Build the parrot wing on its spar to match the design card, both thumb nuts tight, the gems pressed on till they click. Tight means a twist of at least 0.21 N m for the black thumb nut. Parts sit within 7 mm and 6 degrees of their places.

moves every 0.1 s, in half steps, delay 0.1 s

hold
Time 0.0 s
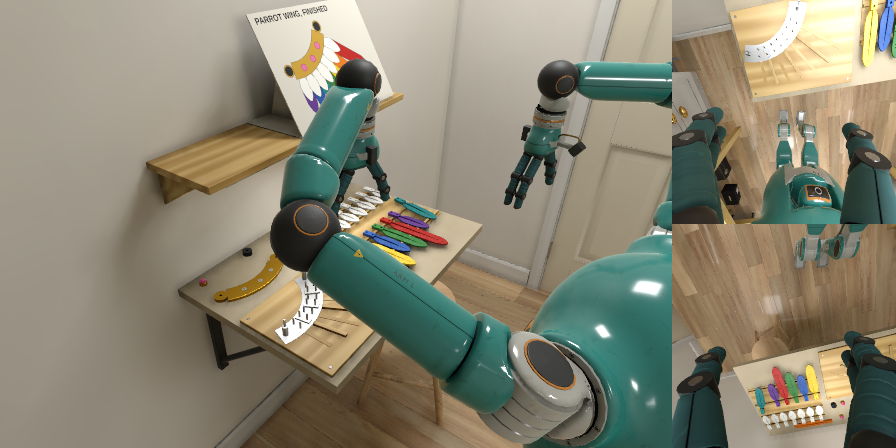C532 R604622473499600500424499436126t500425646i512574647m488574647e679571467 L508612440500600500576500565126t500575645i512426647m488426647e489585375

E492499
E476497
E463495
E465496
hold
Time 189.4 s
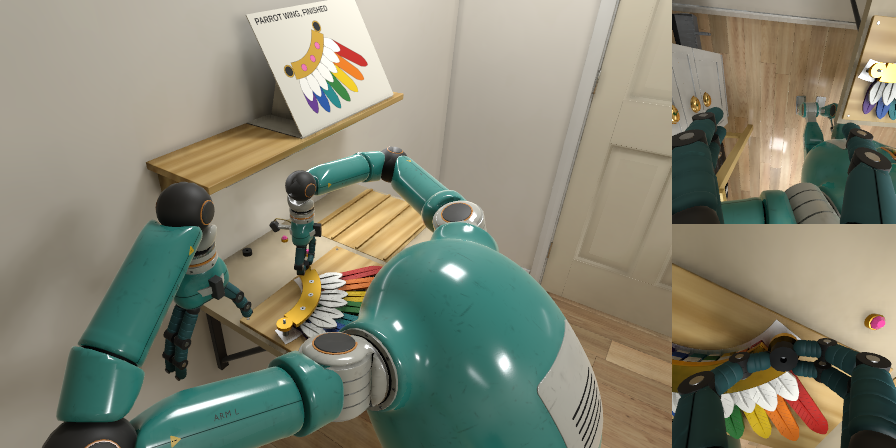C532 R478685489500600500525500597019t500480629i512517630m488515630e536634535 L449637382500600500558500582126t500575645i512426647m488426647e435615318

R502500501498608499500
R502500501497608500500
R500500503497608500500
R500500503498608499500
R500498503498610499500e504486501
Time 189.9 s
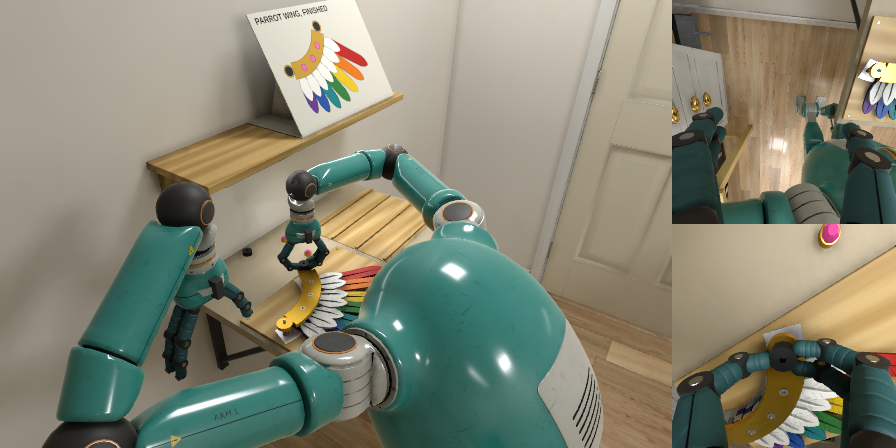C532 R478685489500600500595500532019t500480629i512517630m488514630e537633535 L449637382500600500558500582126t500575645i512426647m488426647e435614318

R502498504498610499500
R502498504498610499500t500508496i500494497m500496498
R503500502498610499500
R503500502498608499500
R505500504498608499500
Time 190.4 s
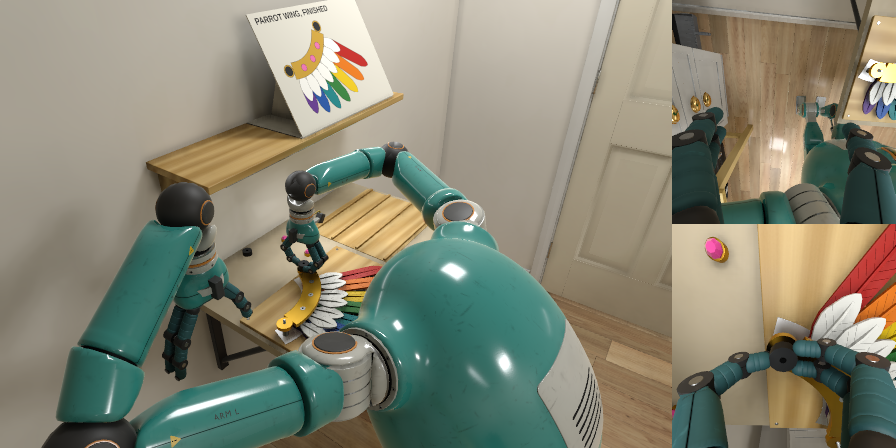C532 R478685489500600500578500437019t500480629i512517630m488515631e536631535 L449637382500600500558500582126t500575645i512426647m488426647e435614318

R505500504498610499500e504488501
R505498504498610499500
R506498502497608498500
R506498502497608498500
R506500502498602499500
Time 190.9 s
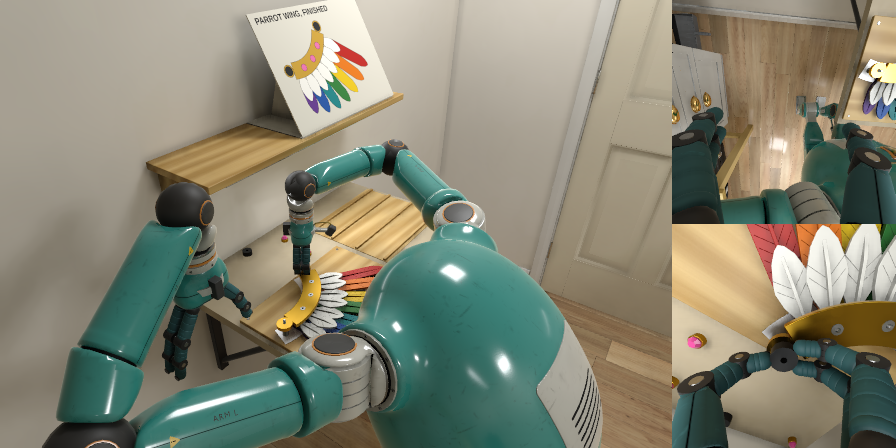C532 R477685489500600500489500401019t500480629i512517630m488515631e537629535 L449637382500600500558500582126t500575645i512426647m488426647e435615318

R506498499500564500500
R506498499500524500500
hold
hold
R506500499500498500500t500505497i500494497m500496498
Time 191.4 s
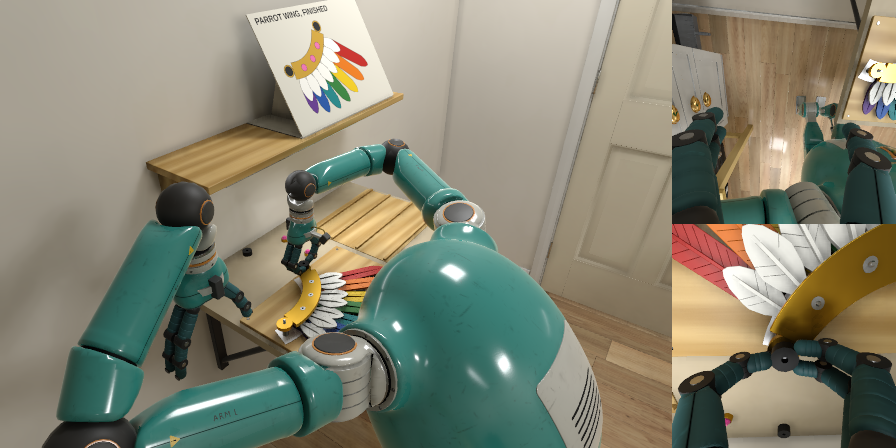C532 R478685489500600500444500417019t500481629i512518631m488516631e537628535 L449637382500600500558500582126t500575645i512426647m488426647e435615318

R506500499500488500500t500502499i500498499m500498499
R506498499500450500500t500499500i500501500m500501500e503494500
R504498498503410500500t500497500i500502500m500502500
R504500498503392502500t500496500i500503500m500503500
R503502500502386501500t500495500i500505500m500504499
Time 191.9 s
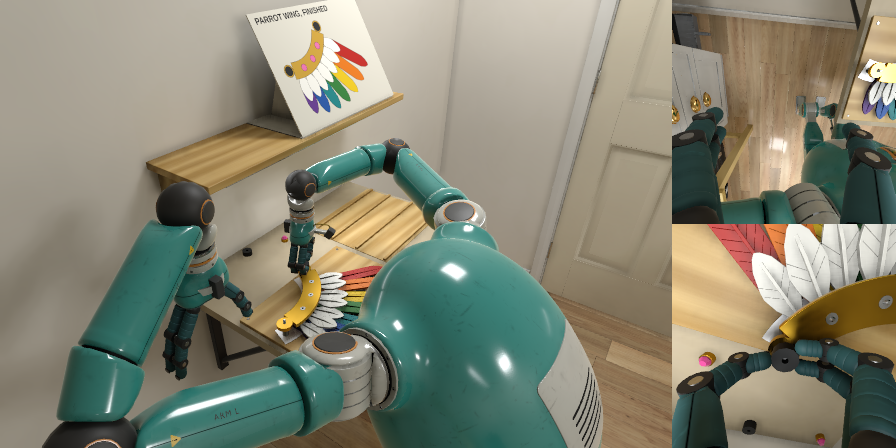C532 R478685489500600500485500401023t500479629i512519631m488518631e537628535 L449637382500600500558500582126t500575645i512426647m488426647e435614318

R500500503502386501500i500503500
R499500502502388501500t500499500i500502500m500504500
R498500499503388502500e500500500
R498500499503386502500 Le501500498
R501500498502386501500
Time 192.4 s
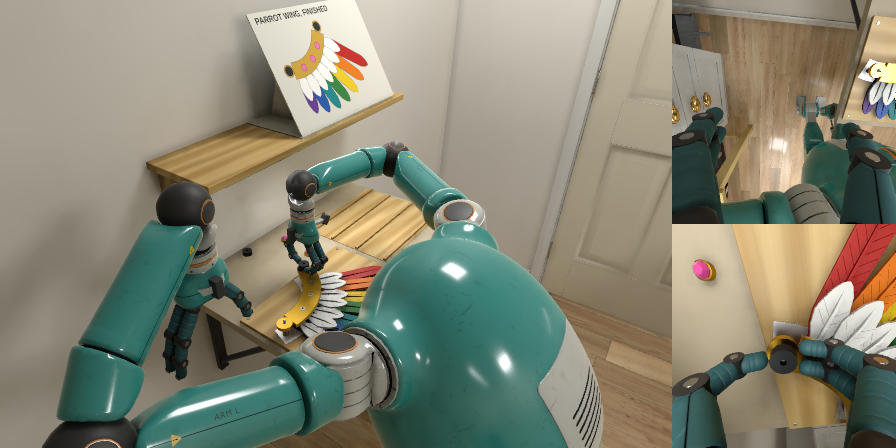C532 R478685489500600500571500430030t500476629i512523631m488523631e537630535 L449637382500600500558500582126t500575645i512426647m488426647e435614318

R500500500502388501500
R500498500502388501500e500500500
R500500500502388501500
R500500500503388502500
R500502500503388502500
